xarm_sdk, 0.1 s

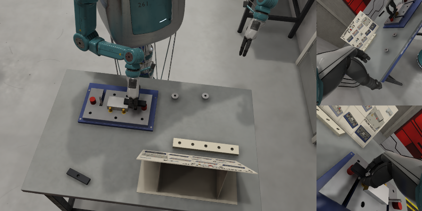R 353 -197 90, 0 0 -100, 84 -54 0, 23, tips 15 27 124, 21 65 126, 4 66 125. L 374 369 234, 1 1 -100, -63 77 0, 83, tips 15 2 125, 21 -95 126, 4 -96 125. Base. Camera 1033 -456 1180, -47 27 -84, 44 90 4
right.set_servo_cartesian([353.4, -197.0, 89.7, 179.9, 0.2, 57.0])
right.set_gripper_position(204)
right.move_thumb(15.3, 27.3, 124.3)
right.move_index(20.8, 65.0, 125.5)
right.move_middle(3.9, 65.6, 125.4)
left.set_servo_cartesian([374.2, 369.1, 233.8, 179.9, 0.6, -140.7])
left.set_gripper_position(732)
left.move_thumb(14.7, 2.1, 124.5)
left.move_index(21.3, -95.5, 125.6)
left.move_middle(4.0, -95.8, 125.2)
base.move(0.0, 0.0, 0.0)

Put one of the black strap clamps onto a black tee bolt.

right.set_servo_cartesian([353.4, -196.9, 88.9, 179.9, 0.2, 57.0])
right.set_gripper_position(71)
right.move_thumb(16.4, 42.7, 119.6)
right.move_index(20.9, 54.7, 122.6)
right.move_middle(4.2, 60.2, 123.5)
left.set_servo_cartesian([374.2, 369.2, 234.1, 179.9, 0.6, -140.7])
left.set_gripper_position(729)
left.move_thumb(14.8, 2.1, 124.6)
left.move_middle(4.0, -95.6, 125.2)
